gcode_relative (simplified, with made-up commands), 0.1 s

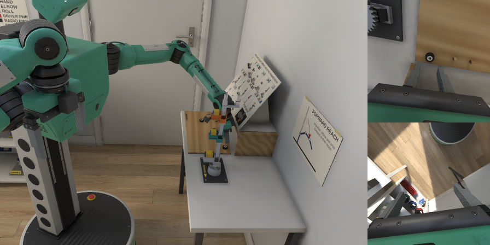R 399 -359 524, 1 -1 -100, 0 100 -1, 110. L 605 469 72, 20 10 -97, -44 90 0, 38. Base. Camera 822 -742 903, -30 79 -53, 92 39 6

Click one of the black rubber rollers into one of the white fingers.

T2 G91 G1 X-0.1 Y0.5 Z-6.9
